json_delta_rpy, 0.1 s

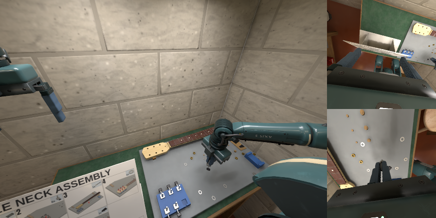R 316 -355 119, 1 1 -100, -100 -7 -1, 6. L 414 184 448, 0 0 -100, 0 -100 0, 110. Base. Head -22 32. Camera 112 -33 608, 79 -32 -53, -37 -93 0

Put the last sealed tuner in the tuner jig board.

{"right": {"position": {"x": -8.4, "y": 22.5, "z": 0.5}, "rotation": {"roll": -0.3, "pitch": 0.0, "yaw": 5.7}, "grip": 0.00}}
